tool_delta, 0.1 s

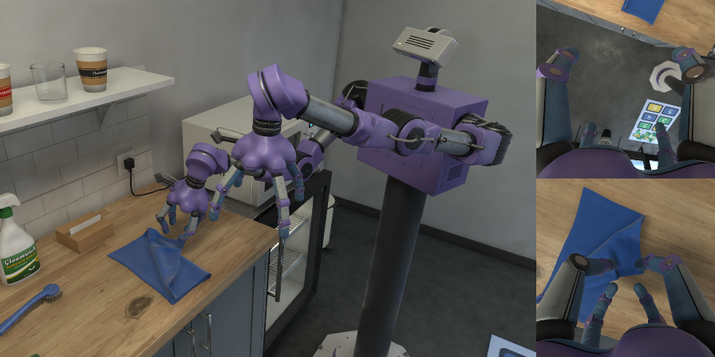R -252 781 1161, -34 94 6, 80 25 55, 52, tips 0 -36 179, 36 0 179, 0 36 178, -35 0 179. L 3 497 851, -5 100 4, -49 -6 87, 195, tips 0 110 179, 110 0 179, 0 -110 179, -110 0 179. Camera 1772, 2 45 89, 100 -5 0

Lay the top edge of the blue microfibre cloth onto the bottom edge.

R508499507503501495514t500489500i511500500m500511500r489500500 L500500500
